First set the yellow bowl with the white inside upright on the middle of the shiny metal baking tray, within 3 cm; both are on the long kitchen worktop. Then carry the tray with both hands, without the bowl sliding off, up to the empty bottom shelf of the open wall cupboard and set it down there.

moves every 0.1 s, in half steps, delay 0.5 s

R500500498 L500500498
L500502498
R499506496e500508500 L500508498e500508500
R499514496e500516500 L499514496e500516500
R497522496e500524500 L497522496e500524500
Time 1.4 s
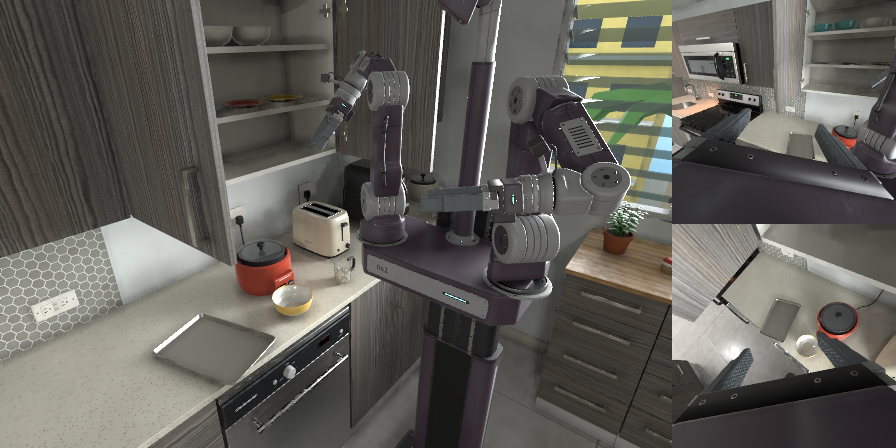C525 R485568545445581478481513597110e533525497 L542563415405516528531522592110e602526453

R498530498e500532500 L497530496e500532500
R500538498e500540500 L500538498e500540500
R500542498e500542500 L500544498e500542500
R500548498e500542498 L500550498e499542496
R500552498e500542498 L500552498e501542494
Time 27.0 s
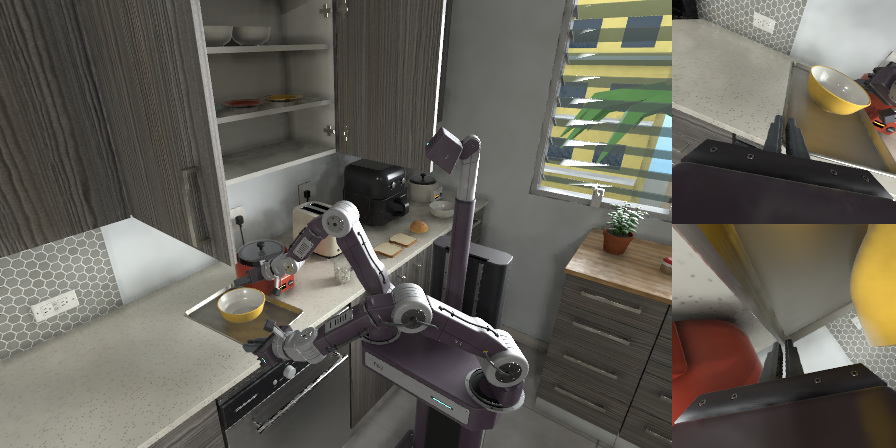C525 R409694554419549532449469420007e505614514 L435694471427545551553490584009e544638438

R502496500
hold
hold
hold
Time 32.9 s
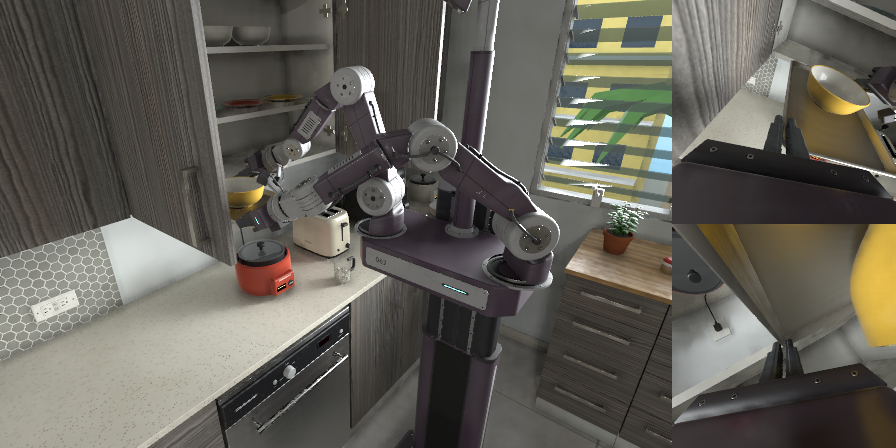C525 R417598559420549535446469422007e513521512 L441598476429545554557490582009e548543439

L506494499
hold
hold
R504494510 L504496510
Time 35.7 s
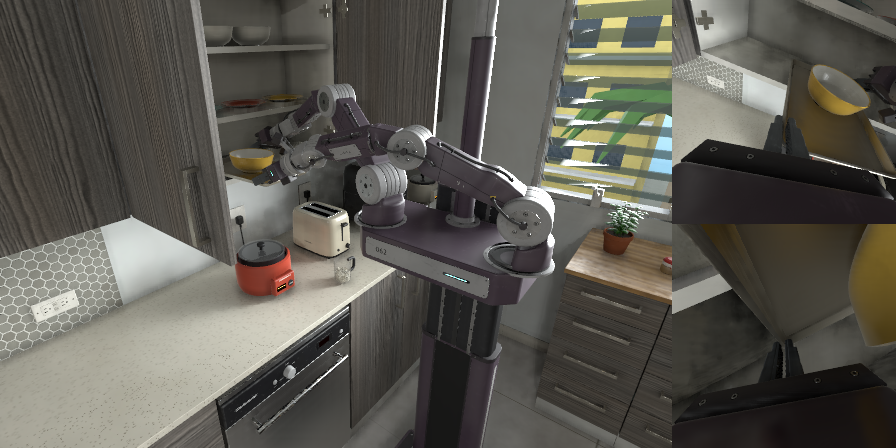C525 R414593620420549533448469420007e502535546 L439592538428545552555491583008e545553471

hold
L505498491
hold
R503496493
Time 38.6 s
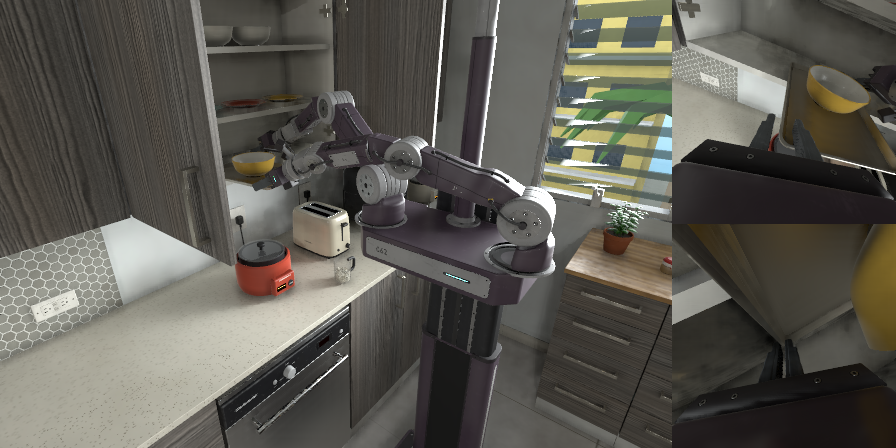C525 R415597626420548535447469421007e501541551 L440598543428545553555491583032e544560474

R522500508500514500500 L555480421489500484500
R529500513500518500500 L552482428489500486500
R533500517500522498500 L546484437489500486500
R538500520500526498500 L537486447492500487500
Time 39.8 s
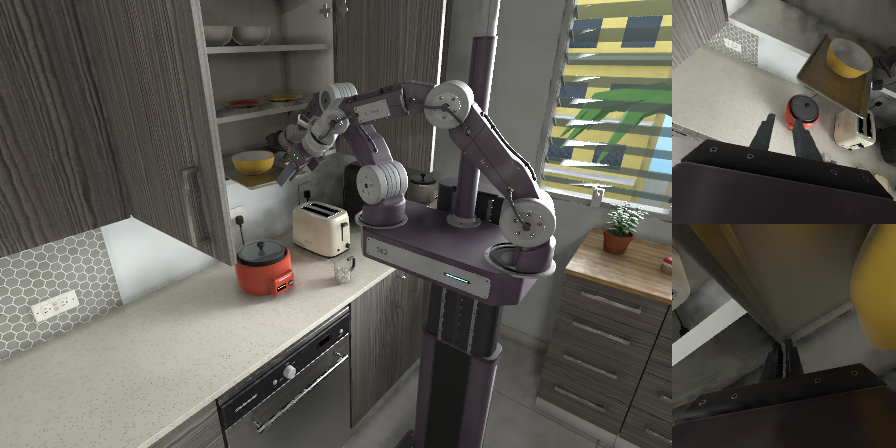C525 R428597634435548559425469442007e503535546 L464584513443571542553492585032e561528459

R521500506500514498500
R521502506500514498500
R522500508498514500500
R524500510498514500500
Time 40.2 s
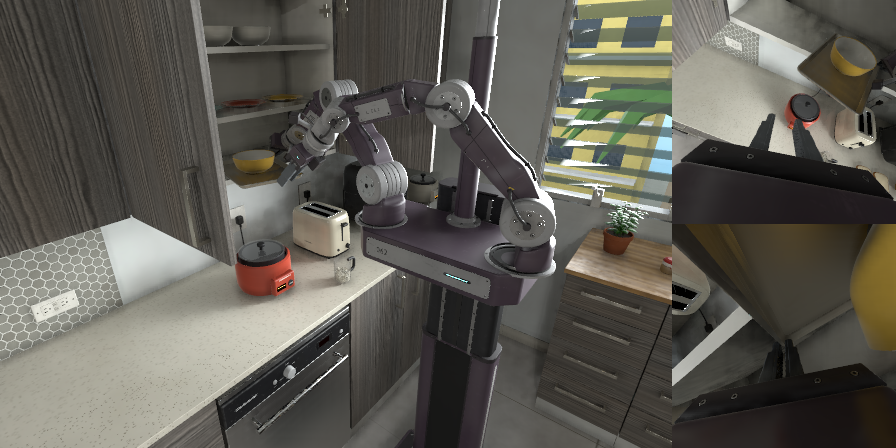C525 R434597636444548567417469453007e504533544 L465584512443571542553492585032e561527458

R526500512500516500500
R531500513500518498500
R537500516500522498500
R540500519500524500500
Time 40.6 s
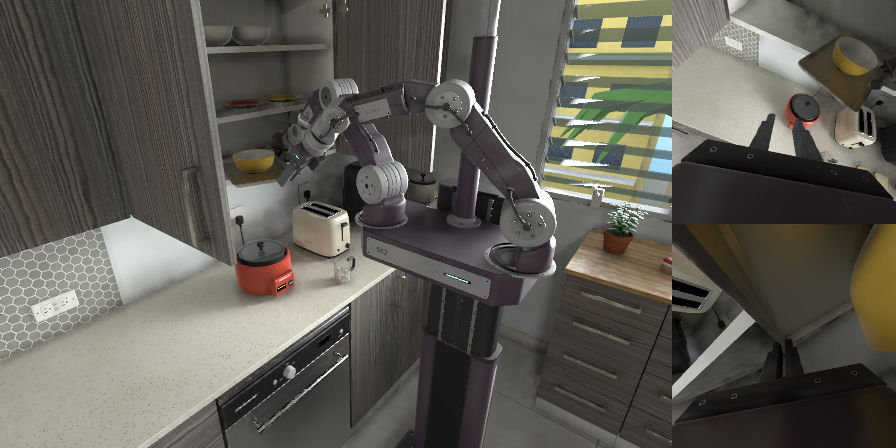C525 R439597638451548573413469462007e503532543 L465584512443571542553492585032e561527458

R543500525502528500500
R546500533502530500500
R549500538500530500500
R548500542500530500500
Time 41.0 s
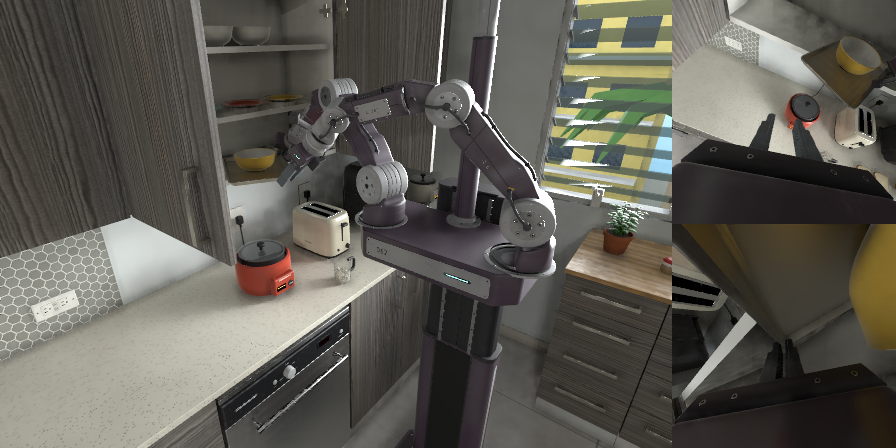C525 R444597640460549578409469473007e503531542 L465585512443571542553492585032e561527458

R549500546500532500500
R549500548500532500500
R549500548500530500500
R551500546500530500500
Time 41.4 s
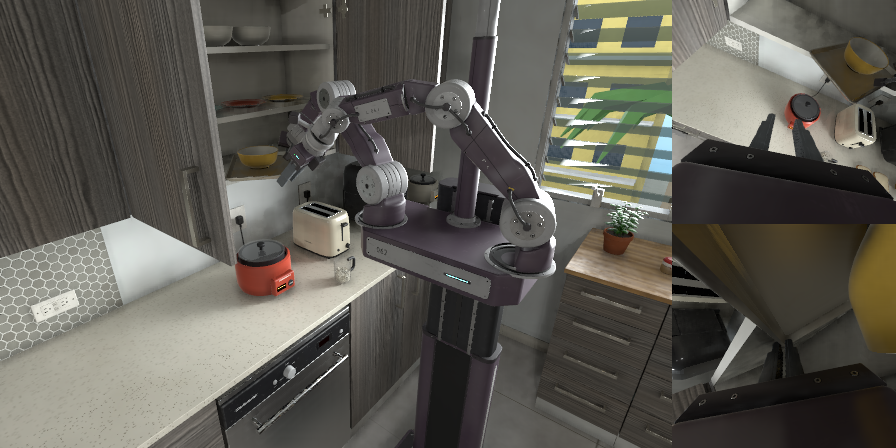C525 R453597647476548584405469491007e502533543 L465584512443571542553492585032e561527458

R552500540500528500500
R550500532502526502500
R547502526502524502500
R542500521500522500500
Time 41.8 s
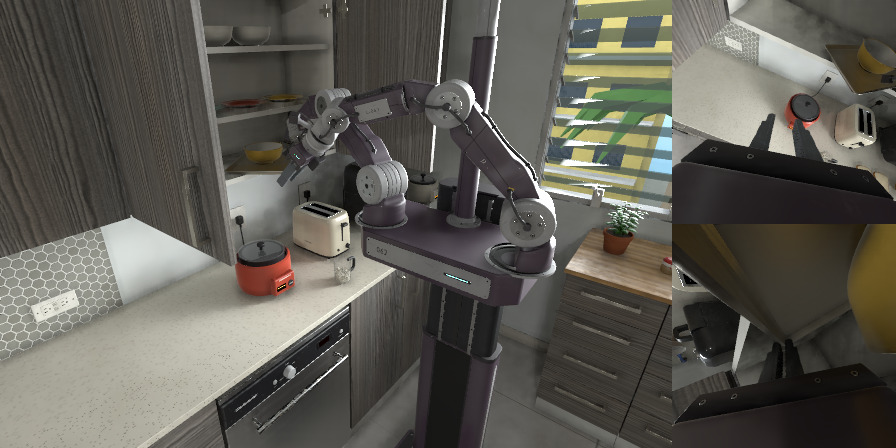C525 R463597657495549587405470512007e500539548 L465584512443571542553492585032e561527458

R537500516500518500500
R531500513500514500500
R526502510500512500500
R521502506500510500500
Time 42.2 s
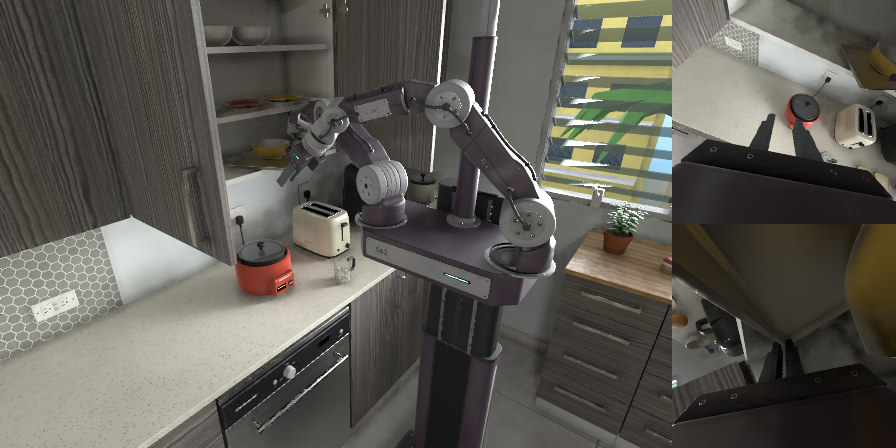C525 R471597665510549587409469528008e498546554 L464585512443571542553492585032e561527458

R514502502500508500500
hold
hold
hold
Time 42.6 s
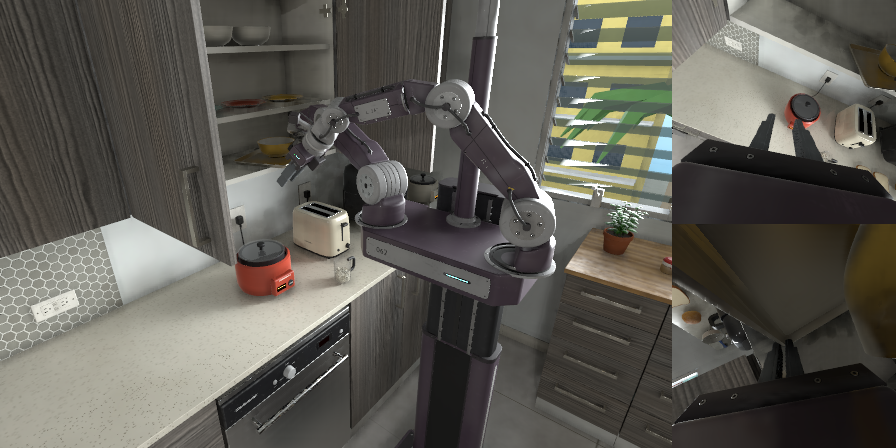C525 R479597669521549585413470539008e498552557 L465585512443571542553492585032e561527458

hold
hold
L500500498
R504502499
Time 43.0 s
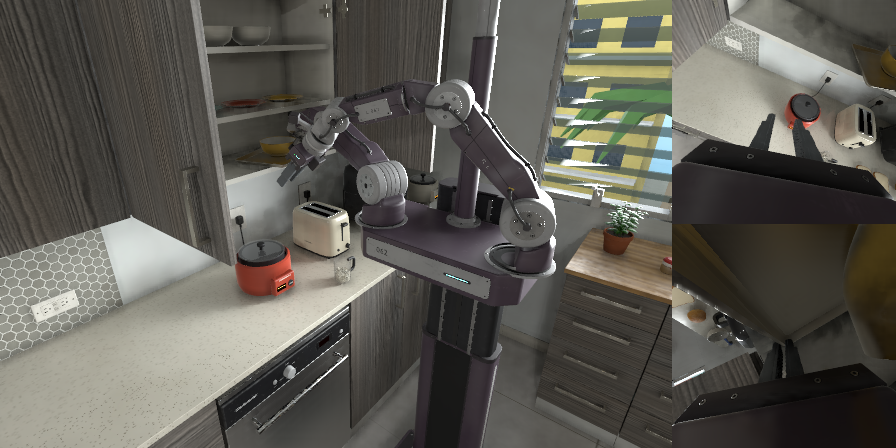C525 R481597670524549584415470542008e498555558 L465585512443571542553492585032e561527458

hold
hold
hold
R502500498
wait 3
R502500498500500500516
hold
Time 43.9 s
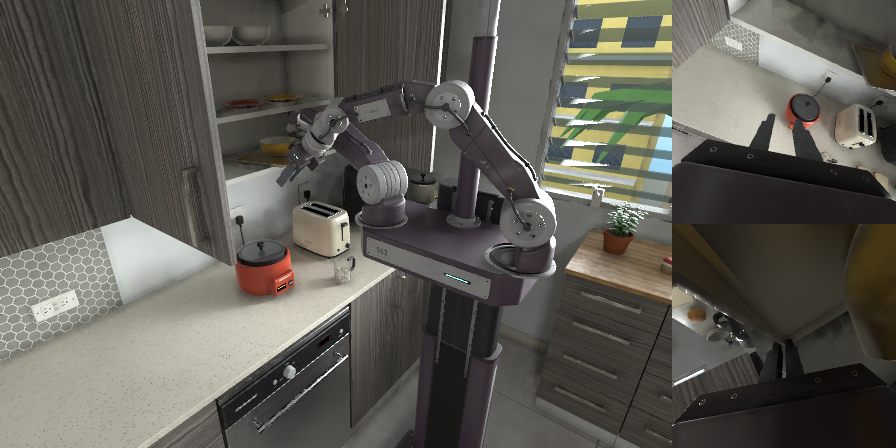C525 R481597670524549584415470542008e497556558 L464585512443571542553492585032e561527458

hold
R502496498
R501490492502500502508
R499476482
R498466468502496498500
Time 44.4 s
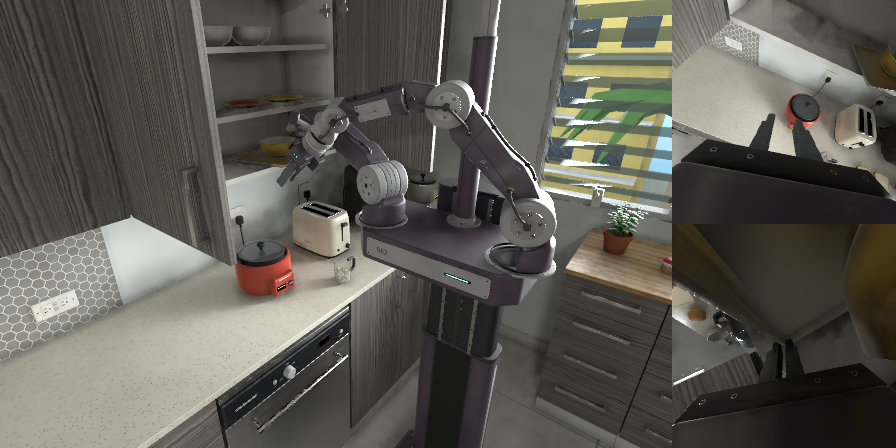C525 R481597670524549584414470542008e497555558 L464585512443571542553492585032e561527458

R498468454501486492500
R498476441502478486500
R497486436503472481500
R497492434502468479500
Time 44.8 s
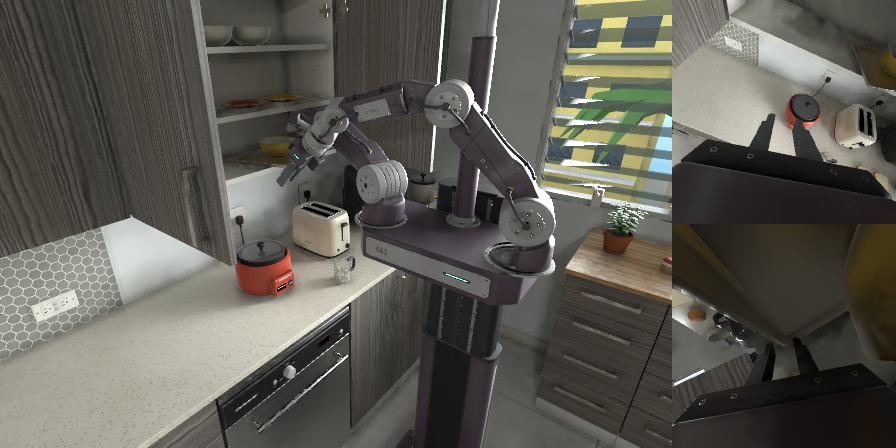C525 R481597670524549584415470543032e498555558 L464585512443571541553493585032e561527458

R497494434501468480500
R497496434501468480500
R495496436501466482500
R495498436501464484540
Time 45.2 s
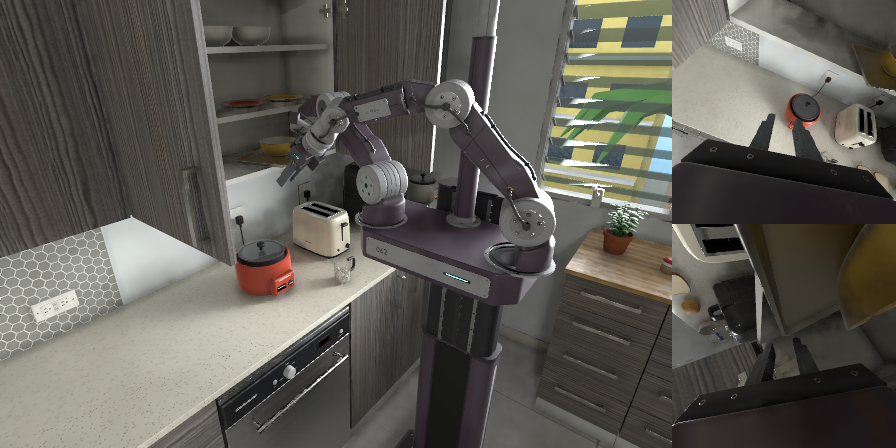C525 R480592662519547586410474534032e501541551 L464585512443571541553493585032e561527458

R493500436500464488540
R491502439500462490540
R490504441499462494540
R488504443499462496534
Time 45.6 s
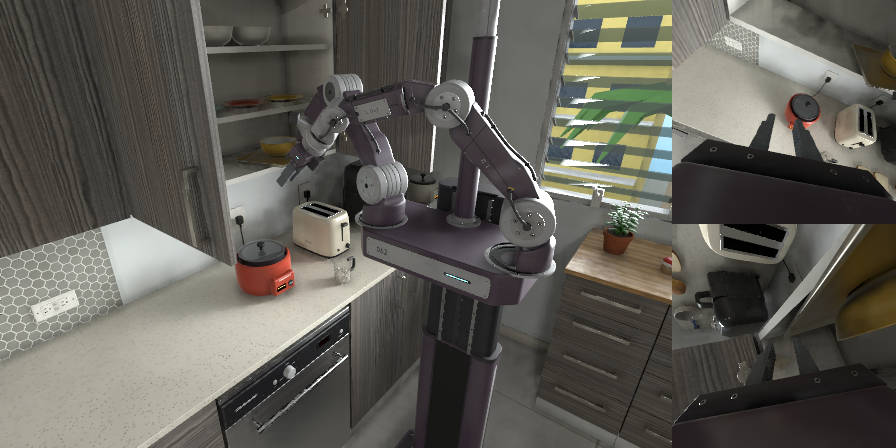C525 R479590647503543590401490508032e507528540 L464585512444571541553492585032e561527458

R488506445498462498500
R486508446498460500500
R485508448498460498500
R482510452495460497500
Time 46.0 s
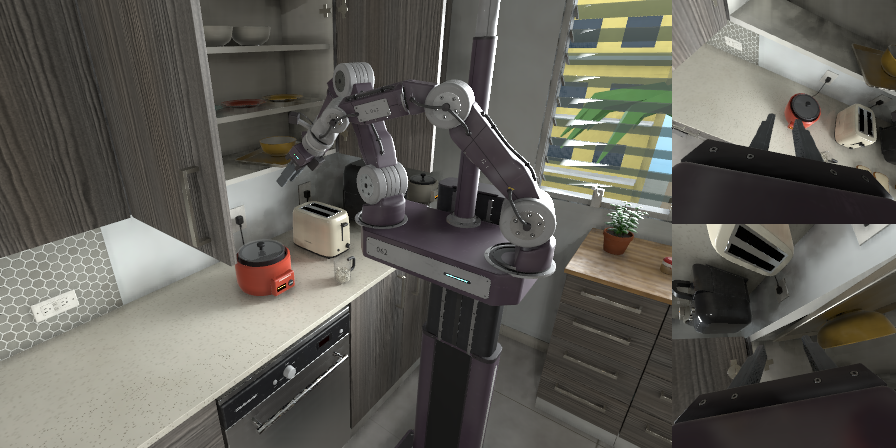C525 R478590636485543589401498484062e514521532 L464585512444571541553492585032e561527458

R481516463493464495500
R481518473491468495500
R480518481491472495500
R485516484493476495500
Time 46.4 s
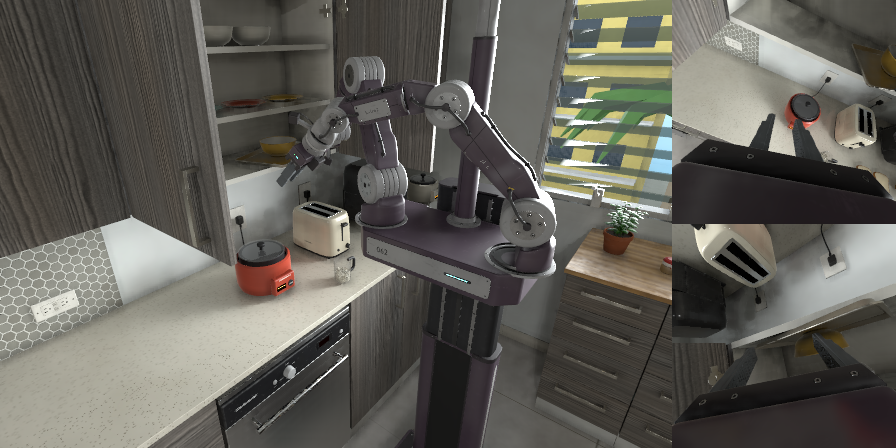C525 R475592623458544580411500454096e520517527 L464585512444571541553492585032e561528458

R487512486495482495500
R492508487497486496500
hold
hold
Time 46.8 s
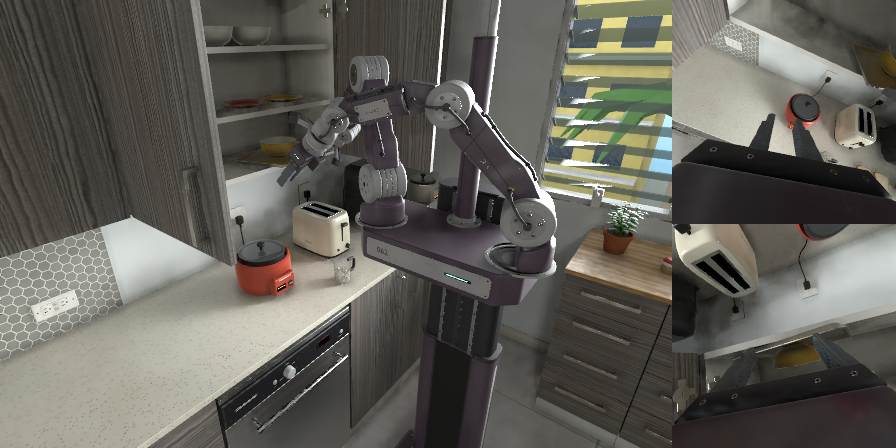C525 R471595616443549566424500435096e524517528 L464585512443571542553492585032e561528458

R499496496500500500500
R499498496
hold
R494498499
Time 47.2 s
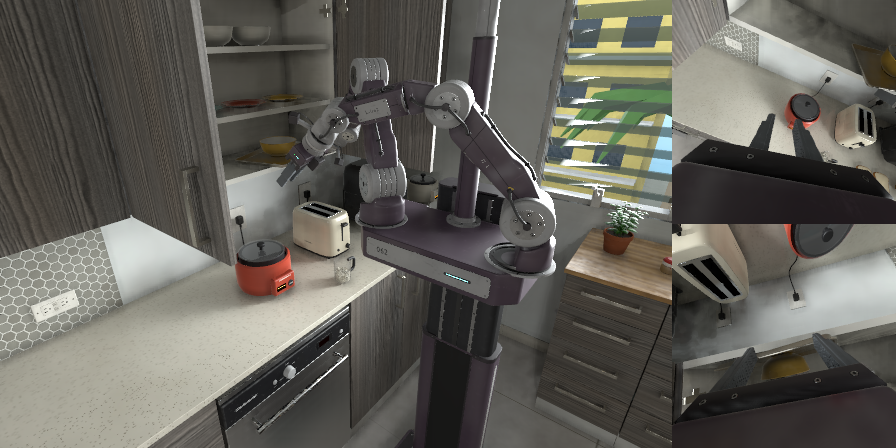C525 R468599614436554555434499425096e524518531 L464585512443571541553492585032e561528458

R480496503500500498500
R465496506
R454496506
R452496504
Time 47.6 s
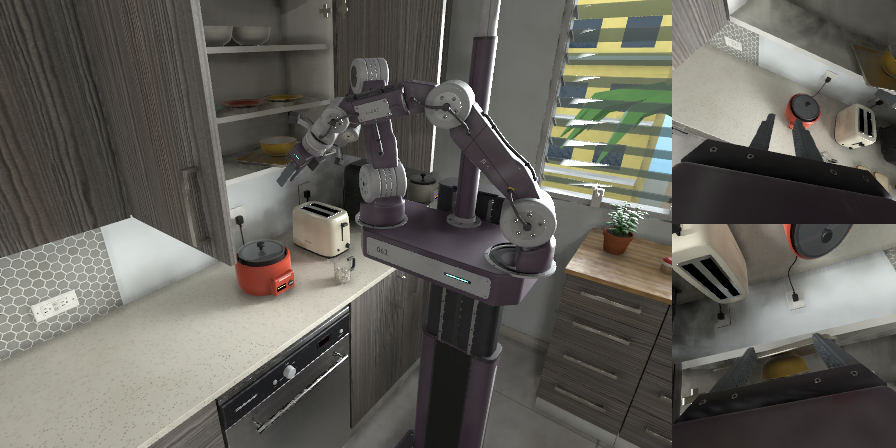C525 R468599614436554555434499425096e524518531 L464585512443571541553492585032e561527458

R450498503
R448498503
R447498501
R449498501
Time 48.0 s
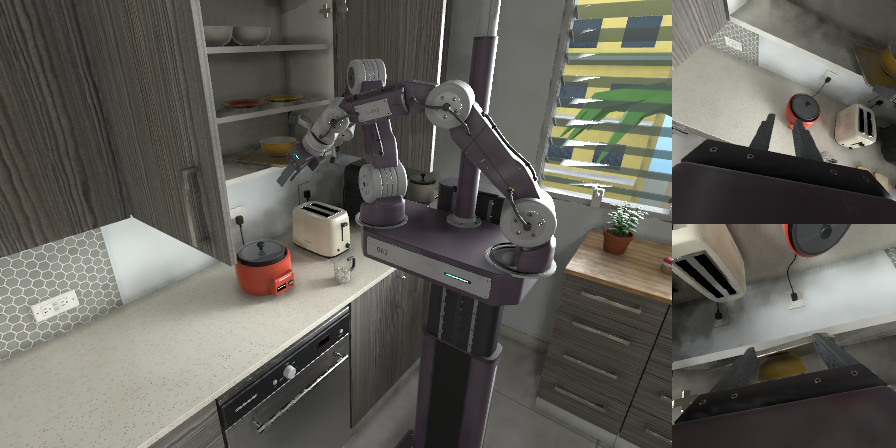C525 R464598615437554555434500425095e522519532 L465585512443571541553493585032e561528458

R451498500
R454498502
R464498500
R476498500
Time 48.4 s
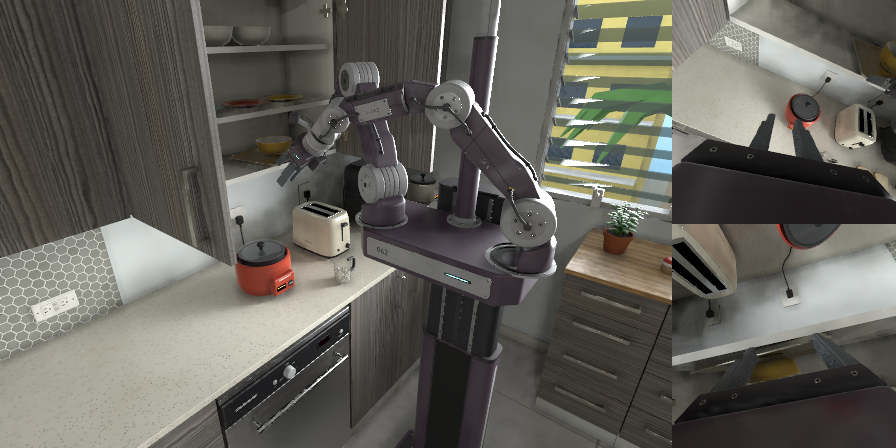C525 R452598617437555555434500425095e517521534 L465585512443571541553492585032e561528458

R487498498
hold
hold
R514494485
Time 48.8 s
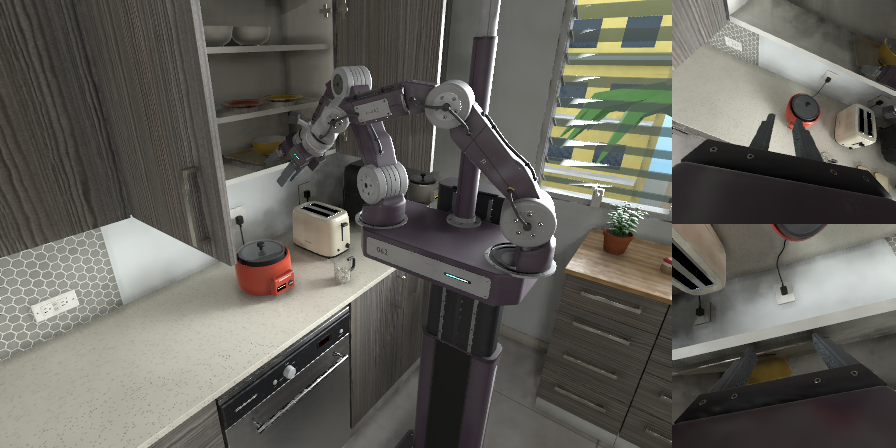C525 R443598618437555555434500425095e512523536 L464585512443571541553492585032e561528458

R528490473
R542484462
R551480455
R554476450
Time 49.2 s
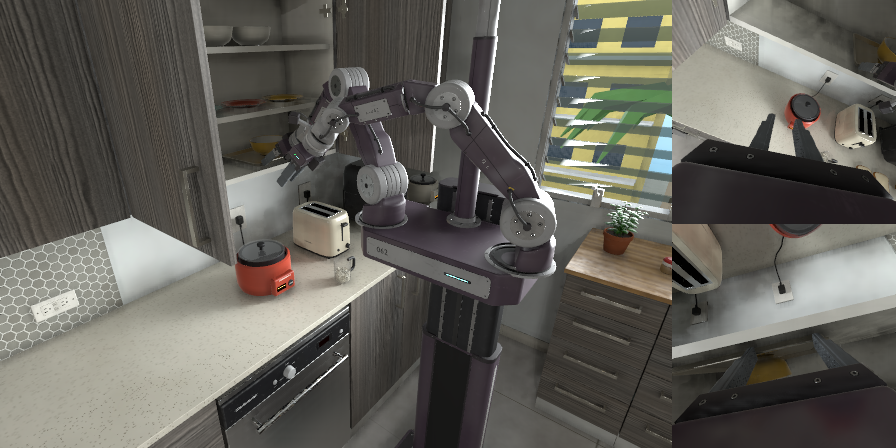C525 R440598618436554555434500425095e511524536 L464585512443571541553492585032e561527458

R552476450
R547478455
R540482461
R533486468
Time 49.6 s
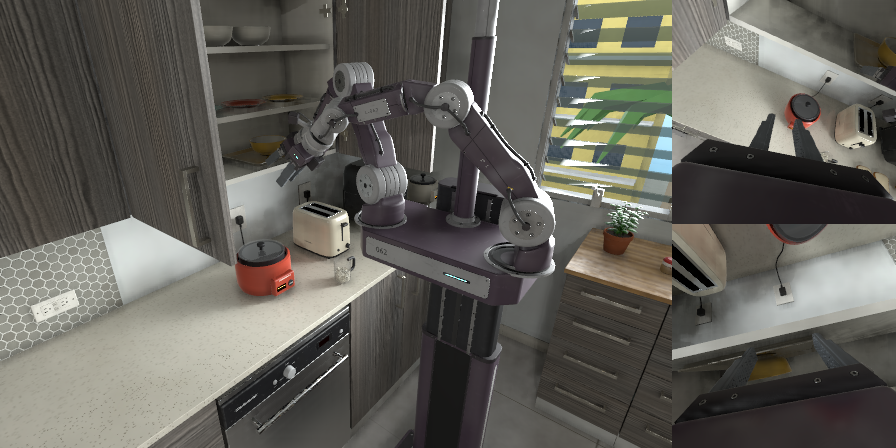C525 R446596613437554555434500425096e514521532 L464585512444571541553492585032e561527458

R528488473
R517492481
hold
hold
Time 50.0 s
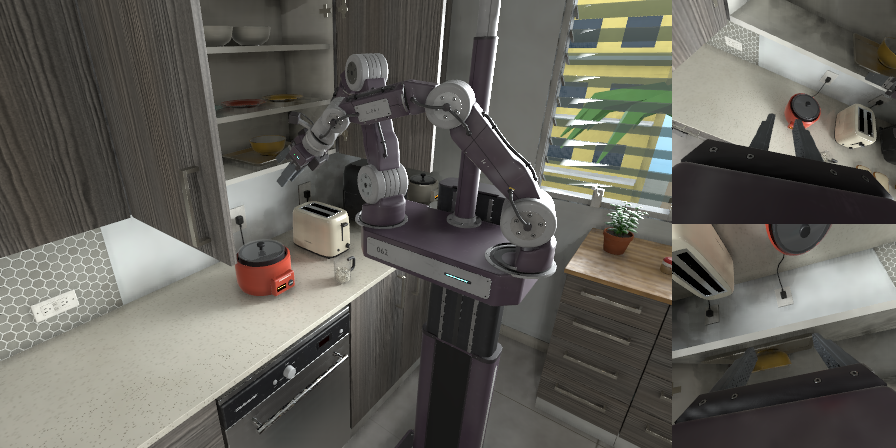C525 R457591604436554555434500425096e522515522 L465585512443571541553492585032e561527458

hold
hold
hold
R501498494
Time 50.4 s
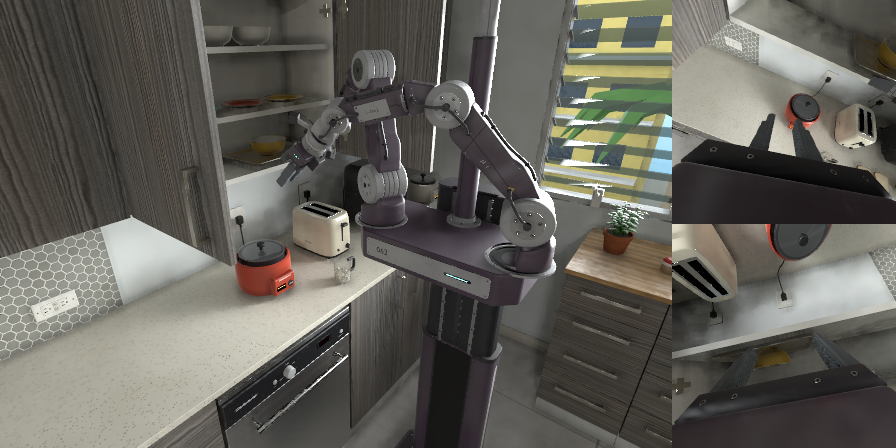C525 R461589599437554555434500425096e526513516 L464585512444571541553492585032e561528458

hold
R499498494
R499498496
hold
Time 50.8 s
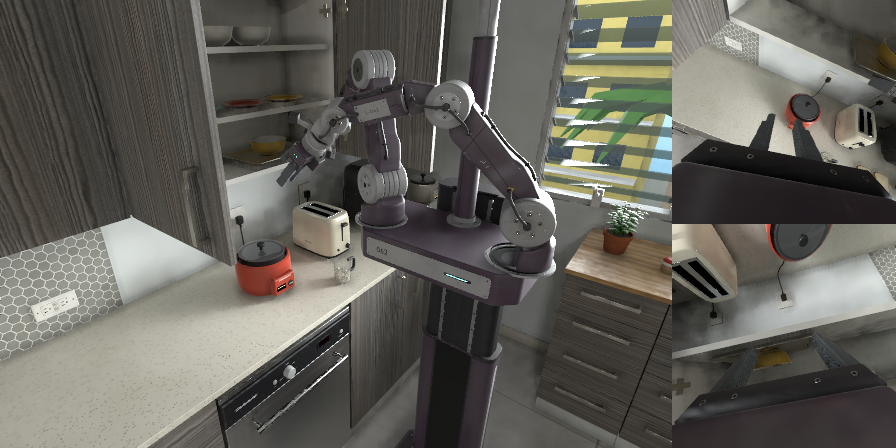C525 R461590599437554555434500425096e526513516 L464585512443571541553492585032e561528458

hold
hold
hold
hold
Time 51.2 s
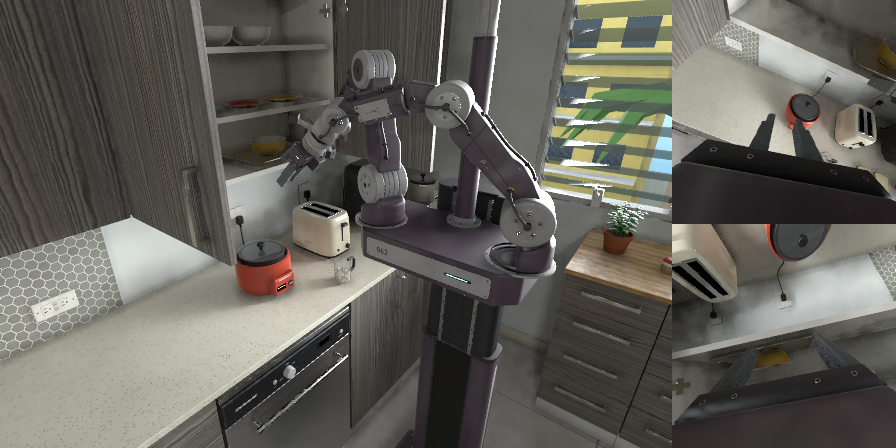C525 R461590599437554555434500425096e526513515 L464585512443571541553492585032e561528458

hold
hold
hold
hold
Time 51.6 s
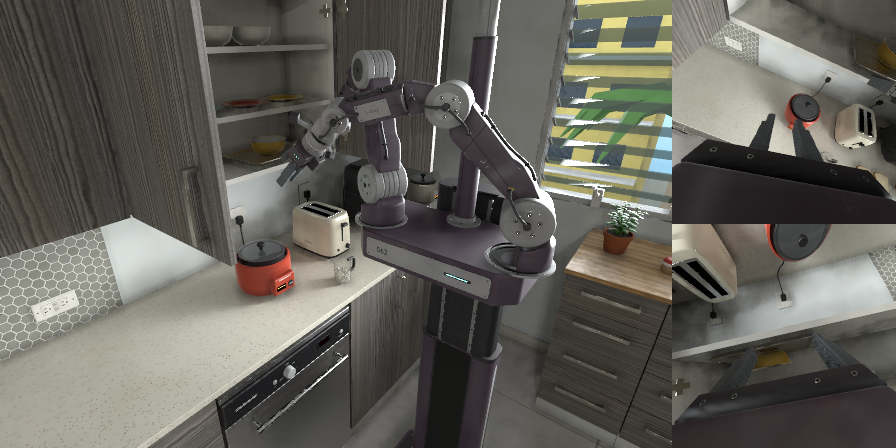C525 R461590599437554555434500425096e526513515 L464585512443571541553492585032e561528458

hold
hold
hold
hold
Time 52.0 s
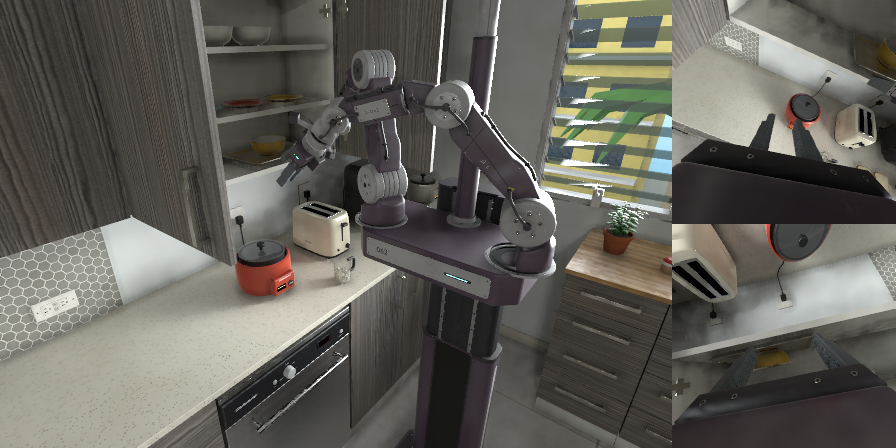C525 R461590599437554555434500425096e526513515 L464585512443571541553492585032e561528458

done
